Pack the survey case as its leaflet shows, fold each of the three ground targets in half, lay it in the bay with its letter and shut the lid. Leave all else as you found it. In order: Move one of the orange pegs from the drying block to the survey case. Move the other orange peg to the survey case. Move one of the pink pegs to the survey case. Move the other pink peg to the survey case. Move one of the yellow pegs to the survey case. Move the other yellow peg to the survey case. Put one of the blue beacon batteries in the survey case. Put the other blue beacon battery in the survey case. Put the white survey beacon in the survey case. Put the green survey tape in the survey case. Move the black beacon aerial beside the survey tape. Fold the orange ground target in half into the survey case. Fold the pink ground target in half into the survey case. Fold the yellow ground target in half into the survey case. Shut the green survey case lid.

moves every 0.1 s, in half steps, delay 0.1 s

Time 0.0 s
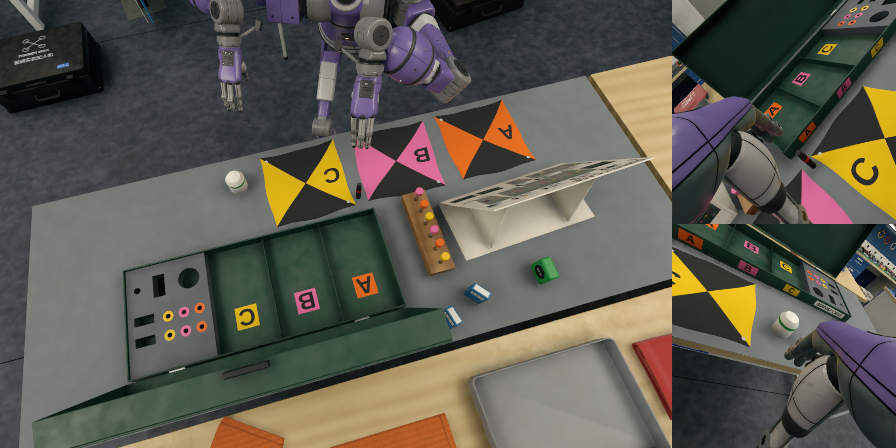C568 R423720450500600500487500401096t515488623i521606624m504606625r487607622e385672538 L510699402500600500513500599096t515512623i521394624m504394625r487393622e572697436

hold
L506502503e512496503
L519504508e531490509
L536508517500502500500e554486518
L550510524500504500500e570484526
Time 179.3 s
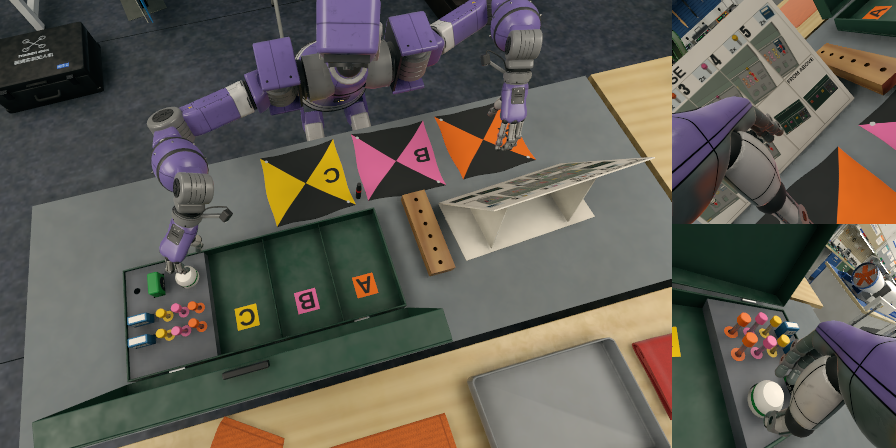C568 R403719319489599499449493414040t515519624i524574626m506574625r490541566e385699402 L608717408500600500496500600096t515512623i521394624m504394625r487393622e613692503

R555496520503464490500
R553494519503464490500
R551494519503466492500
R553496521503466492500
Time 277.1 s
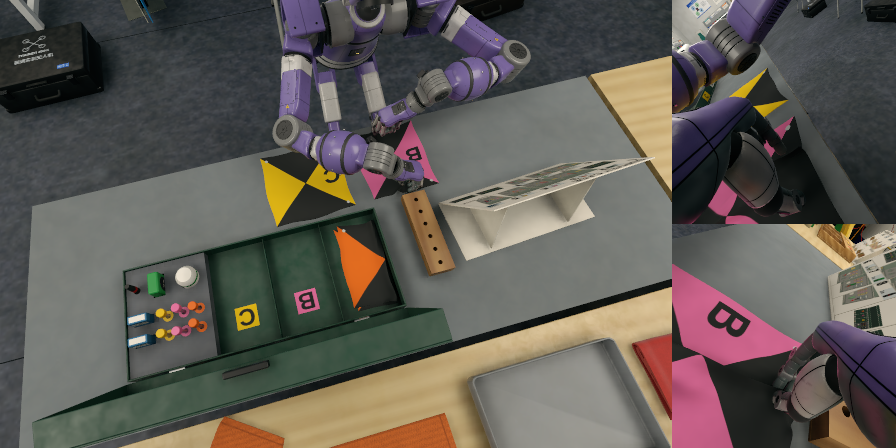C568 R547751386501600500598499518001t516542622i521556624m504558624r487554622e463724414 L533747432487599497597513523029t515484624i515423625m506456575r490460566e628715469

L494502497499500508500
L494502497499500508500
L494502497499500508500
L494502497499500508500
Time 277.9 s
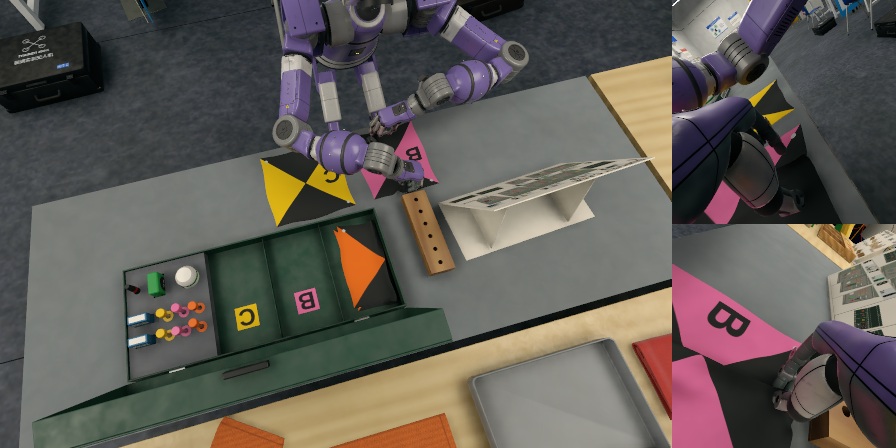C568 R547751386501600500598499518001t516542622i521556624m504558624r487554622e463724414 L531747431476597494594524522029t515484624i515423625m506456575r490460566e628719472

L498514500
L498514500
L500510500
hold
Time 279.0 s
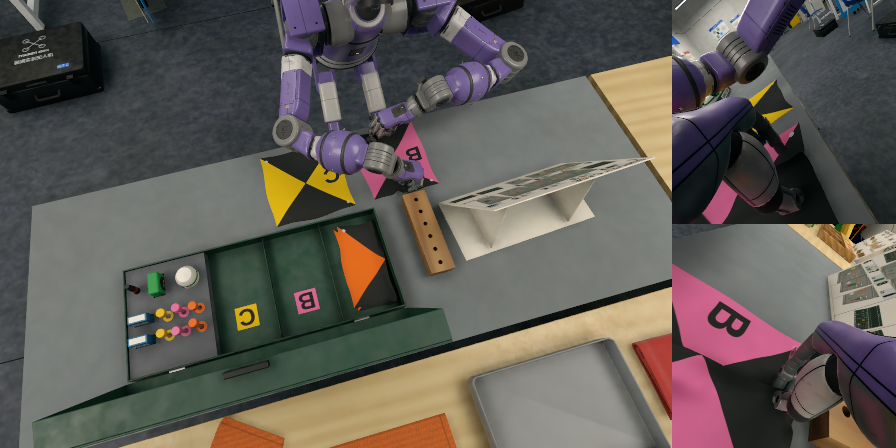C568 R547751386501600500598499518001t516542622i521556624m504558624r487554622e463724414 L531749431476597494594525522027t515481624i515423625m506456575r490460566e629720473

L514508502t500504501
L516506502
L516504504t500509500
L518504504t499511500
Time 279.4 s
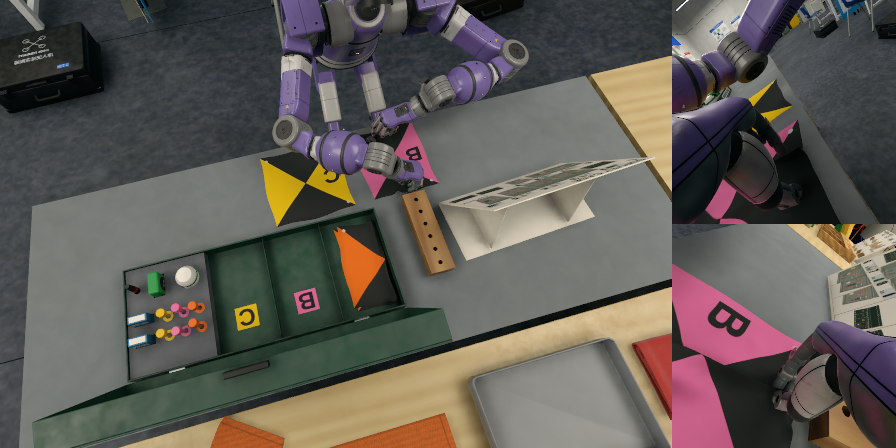C568 R547751386501600500598499518001t516542622i521556624m504558624r487554622e463724414 L533749431475597494594526522023t515478624i515423625m506456575r490460566e630720476

L518504504t500512500
L520504505t500512501
L520506505t500512501
L516506502t500512501
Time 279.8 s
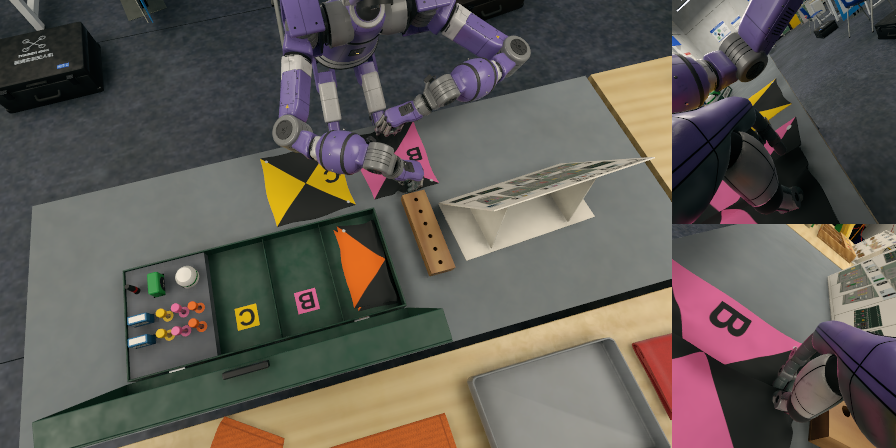C568 R547751386501600500598499518001t516542622i521556624m504558624r487554622e463724414 L536749432475597494594526522026t515480624i515423625m506456575r490460566e632720480

L512504502t500513501
Lt500514500
hold
Lt500513500
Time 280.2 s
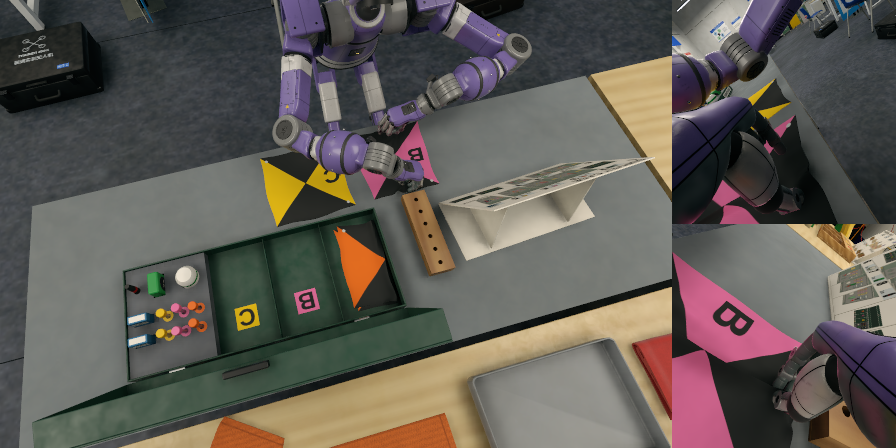C568 R547751386501600500598499518001t516542622i521556624m504558624r487554622e463724414 L538749433475597494594526522029t515483624i515423625m506456575r490460566e633719480

hold
hold
L502506500502500498500
L502508500503500494500
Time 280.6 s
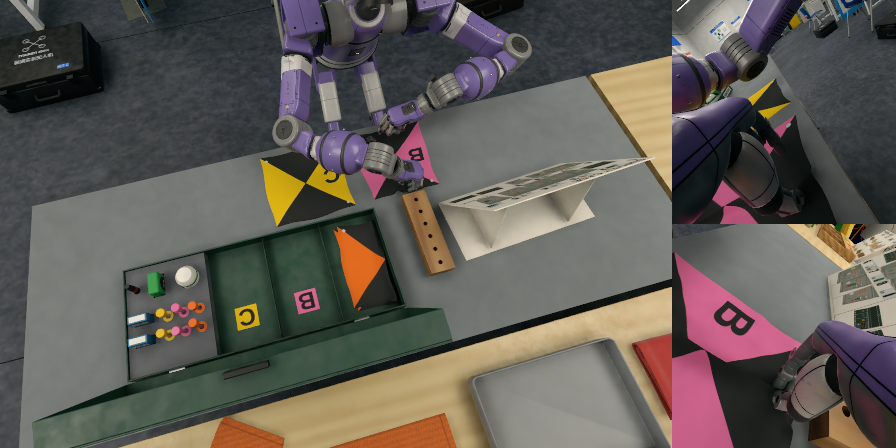C568 R547751386501600500598499518001t516542622i521556624m504558624r487554622e463724414 L538749433475597494594526522029t515484624i515423625m506456575r490460566e633719480

L500510500504500488500
L498510502504500484500t500512501
L498510500504500482500t500512501
L498512500504500482500
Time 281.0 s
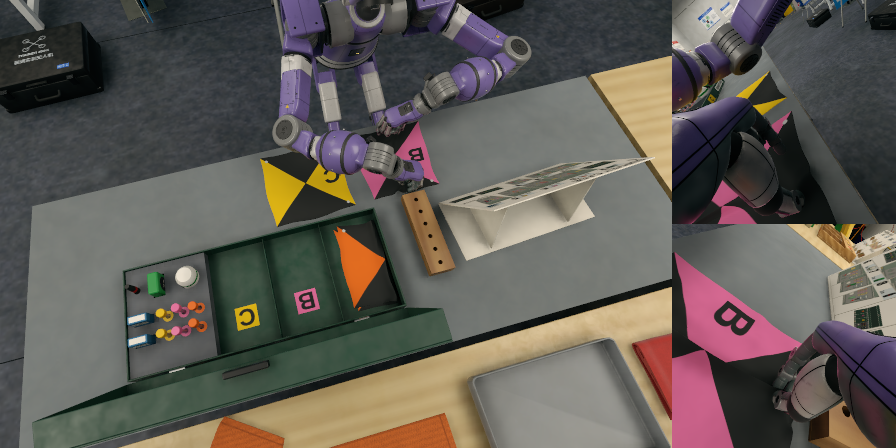C568 R547751386501600500598499518001t516542622i521556624m504558624r487554622e463724414 L537749433485599496596515522029t514484625i515423625m506456575r490460566e630718475

L498512500505500480500e486484472
L500512500504500482500e486484472
L502510500504500486500t501511500
L502510500503500490500t501508500
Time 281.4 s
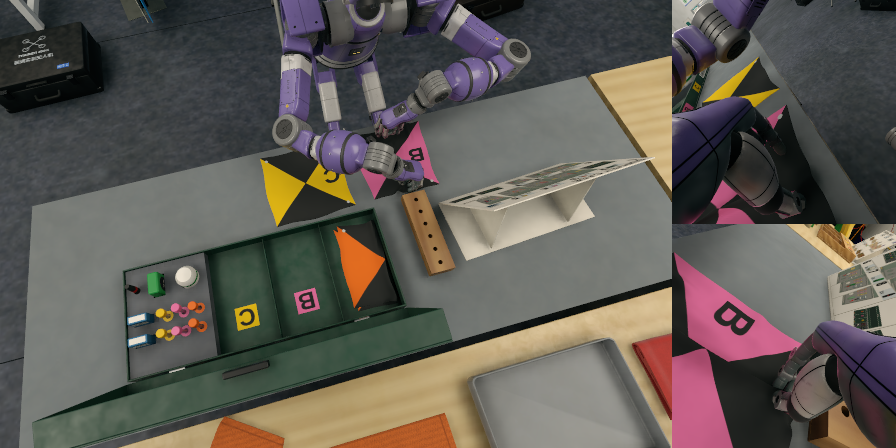C568 R547751386501600500598499518000t516542622i521556624m504558624r487554622e463724414 L537750433497600499597503522032t514487625i515423625m506456575r490460566e627715469

hold
L502508500500500498500t501503500i500502500
Lt501488498i501513498m500500498r500500498
Lt502476495i502523495m500500497r500500497
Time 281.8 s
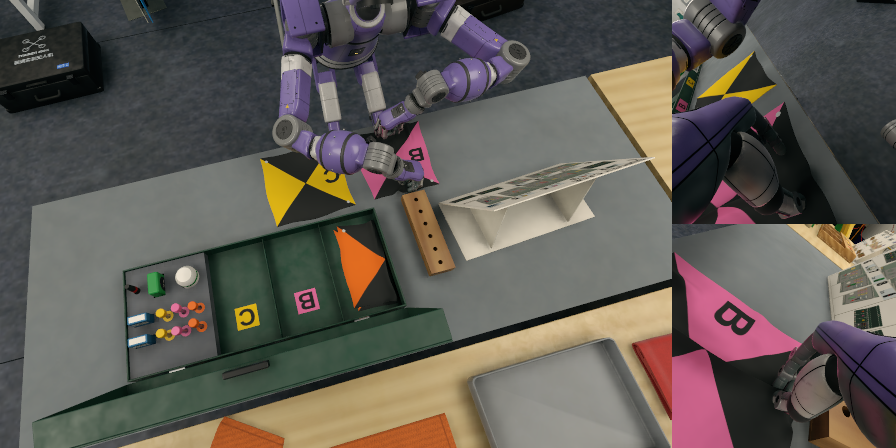C568 R547751386501600500598499518001t516542622i521556624m504558624r487554622e463724414 L537751432500600499597500522030t515486625i515426625m506456574r490460566e627714468

Lt502473494i502523494m500500497r500500497
Lt501482497i501510498m500500497r500500497
Lt499510503i498485505m500500503r500500502
Lt499509504i498490505
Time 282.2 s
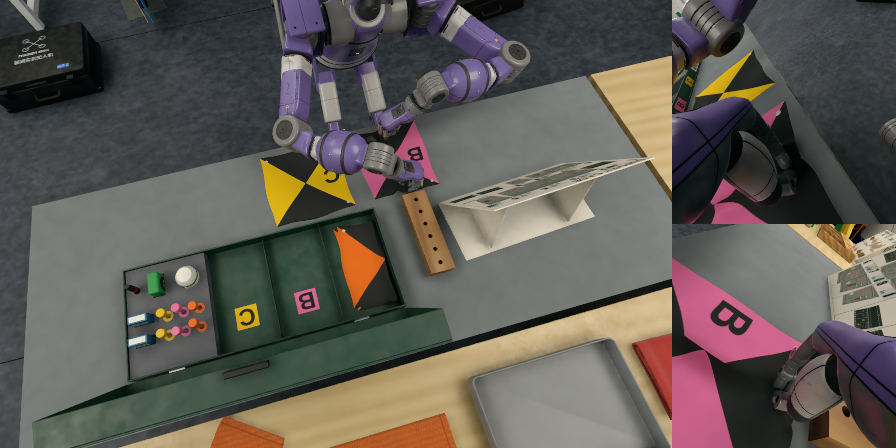C568 R547751386501600500598499518000t516542622i521556624m504558624r487554622e463724414 L537752433499600500597501522000t516464621i517445621m506457571r490460563e627715468

L502500500t499505503i498494503
Lt499499502i499499502
L500504500t500497501i500500501
Lt500496501i500502501
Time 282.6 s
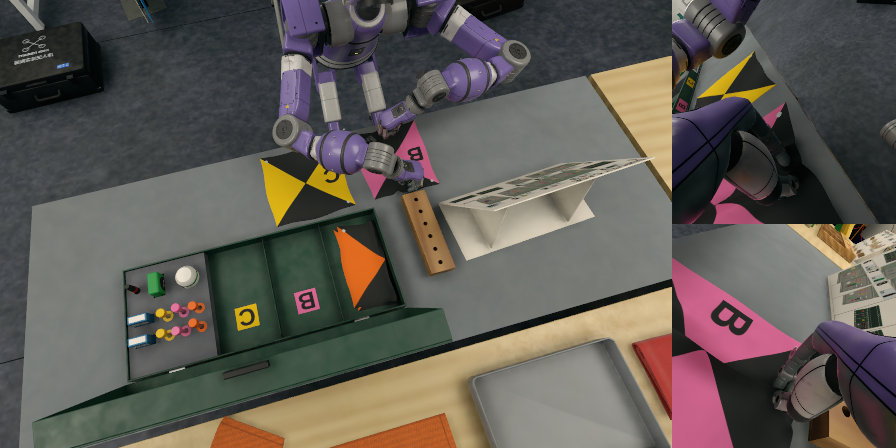C568 R547751386501600500598499518000t516542622i521556624m504558624r487554622e463724414 L537751433499600500597501522005t515468624i516440625m506457574r490460566e627714468

Lt500495500i500503500
Lt500494499i500504500
Lt500492499i501505500
Lt500494499i501505500
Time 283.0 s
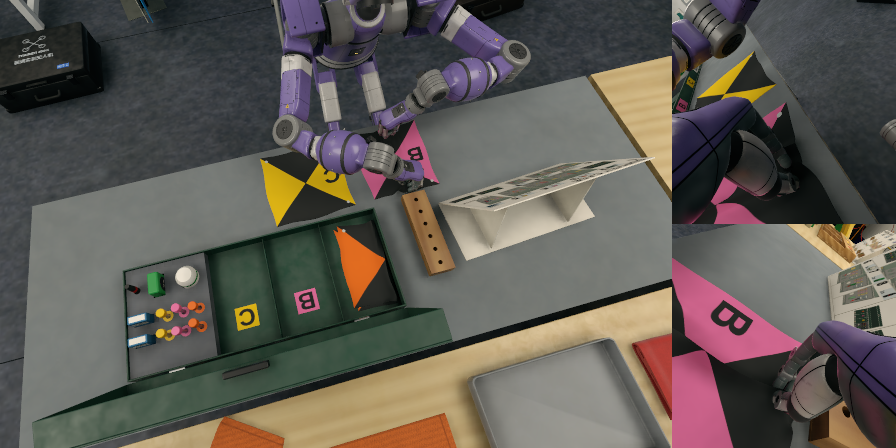C568 R547751386501600500598499518000t516542622i521556624m504558624r487554622e463724414 L537751433499600499597501522001t515466625i516442626m506457575r490460566e627714468

Lt500498500i501506500
L502506500t500502500i501506499
Li501507499
Lt500498500i500504499
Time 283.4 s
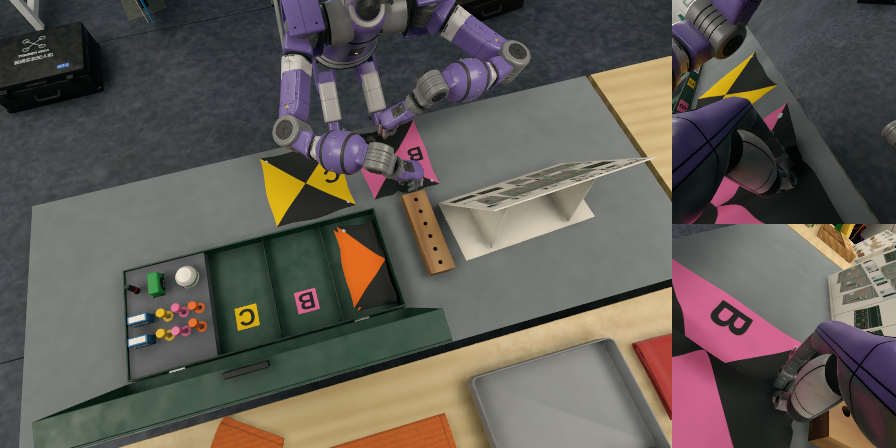C568 R547751386501600500598499518000t516542622i521556624m504558624r487554622e463724414 L537751432499600499597502522000t515464625i517446626m506457575r490460566e627714468

Lt500493498i501509497m500500499
Lt501489497i502512496m500500497r500500497
Lt501488496i502514495
Lm500500497r500500497
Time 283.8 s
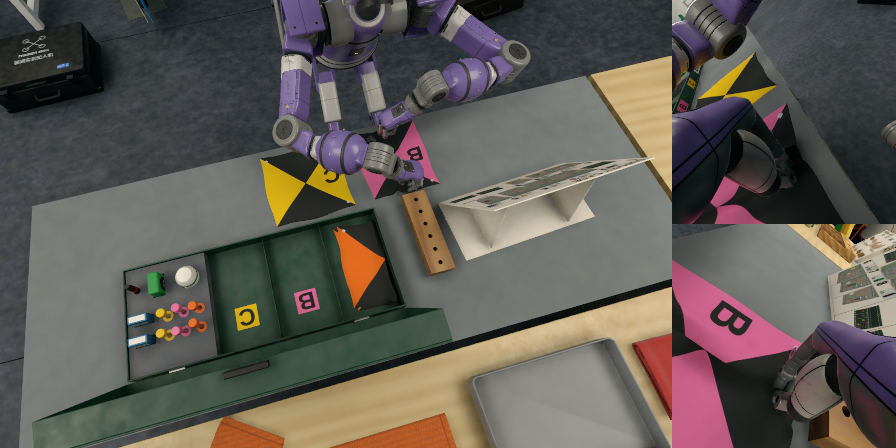C568 R547751386501600500598499518000t516542622i521556624m504558624r487554622e463724414 L537751432499600499597502522000t515461624i516446626m506456573r490460564e627715468

Lm500500497r500500497
Lm500500497
Lm500500497r500500497
L502504498m500500497r500499497
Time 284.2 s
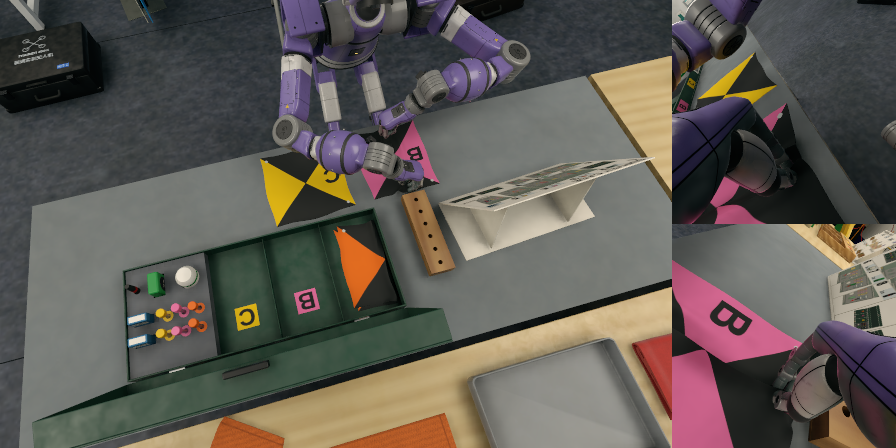C568 R547751386501600500598499518000t516542622i521556624m504558624r487554622e463724414 L537751433499600499597502522000t515461624i516447626m506456568r490460560e627715468

Lm500500497
Lm500500497r500499498
L504504501m500500497r500499498
Lm500499498
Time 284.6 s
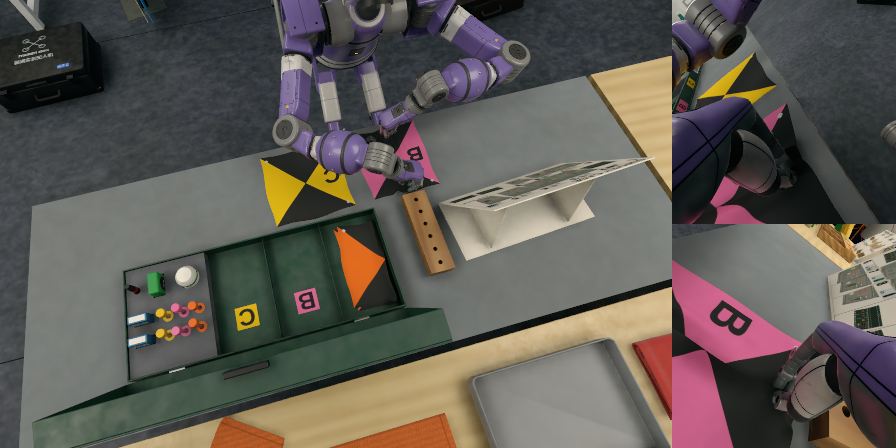C568 R547751386501600500598499518000t516542622i521556624m504558624r487554622e463724414 L537751433499600500597501522000t515461624i516447626m506456565r490458557e627714468

Lt501484494i503518493m500499498r499499499
L502500500t502483494i504519492
L502498502i502520492
L500494502i501519492r500499500
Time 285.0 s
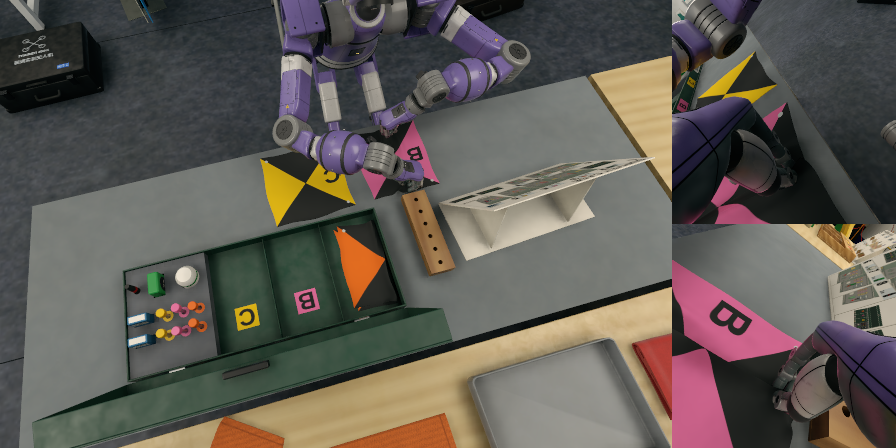C568 R547751386501600500598499518000t516542622i521556624m504558624r487554622e463724414 L537750432499600500597501522000t515461624i517448626m506455563r489457556e627714468

L500490500t503483494
L500490500t502481493i503519492
L498490500t503479493i504519492
L500490500
